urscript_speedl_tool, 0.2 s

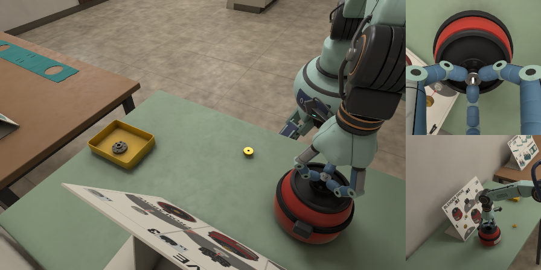R 220 403 269, 0 100 0, 99 0 -16, 18, tips 0 -17 132, 15 8 132, -15 7 132. Camera 537, -3 71 70, 100 4 0

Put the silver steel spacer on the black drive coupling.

speedl(in_tool([-0.001, 0.000, 0.008, 0.00, 0.00, 0.00]), a=5)
rq_move(251)
set_thumb([0.000, 0.000, 0.000])
set_index([0.000, 0.000, 0.000])
set_middle([0.000, 0.000, 0.000])
